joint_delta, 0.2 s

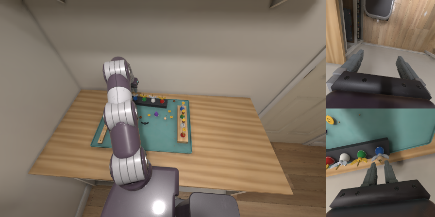R joints 74 54 7 68 -7 38 26, 202 -741 927, -1 -24 -97, 100 -7 0, 24. L joints -16 4 25 97 0 54 16, 404 88 1074, 0 0 -100, 0 100 0, 94. Torso joints 725. Base. Head -86 52. Camera -53 -78 1594, 4 -61 -79, -100 -7 0

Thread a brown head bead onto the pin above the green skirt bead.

R501466506531502497490503 B500500500 E501500
